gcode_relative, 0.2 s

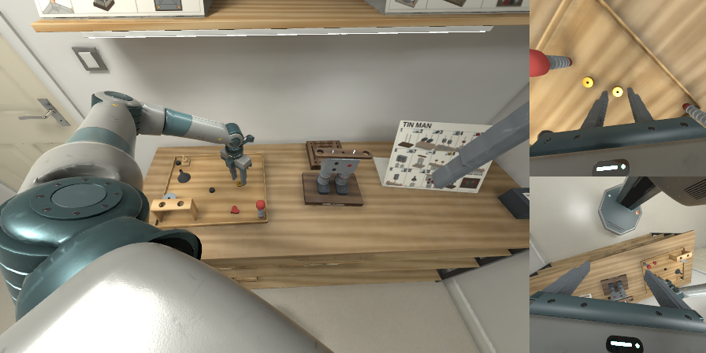R 410 -106 1360, -4 19 -98, -26 95 19, 128. L 517 487 837, 0 0 -100, -1 -100 0, 45. Base. Head 36 51. Camera 117 47 1584, 51 37 -78, 59 -81 0

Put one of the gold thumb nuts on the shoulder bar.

T2 G91 G1 X-0.5 Y0.0 Z-8.5
